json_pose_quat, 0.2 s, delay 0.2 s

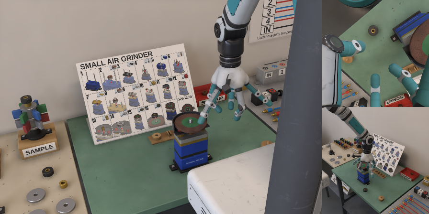R 478 -78 204, -8 0 -100, 100 -2 -8, 54, tips 0 -39 146, 112 -36 129, 19 26 146, -20 27 146, -113 -36 129. Base. Camera -272 417 775, 80 -29 -53, -37 -93 -5
{"arm": {"position": [0.478, -0.078, 0.204], "rotation": [0.030, -0.715, -0.698, 0.029], "gripper": 0.054, "thumb": [0.000, -0.039, 0.146], "index": [0.112, -0.036, 0.129], "middle": [0.019, 0.026, 0.146], "ring": [-0.020, 0.027, 0.146], "little": [-0.113, -0.036, 0.129]}, "base": [0.000, 0.000, 0.000]}

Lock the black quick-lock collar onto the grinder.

{"arm": {"position": [0.464, -0.082, 0.164], "rotation": [0.019, -0.715, -0.698, 0.022], "gripper": 0.052, "thumb": [0.000, -0.035, 0.147], "index": [0.112, -0.036, 0.130], "middle": [0.021, 0.028, 0.146], "ring": [-0.021, 0.028, 0.146], "little": [-0.113, -0.036, 0.128]}}
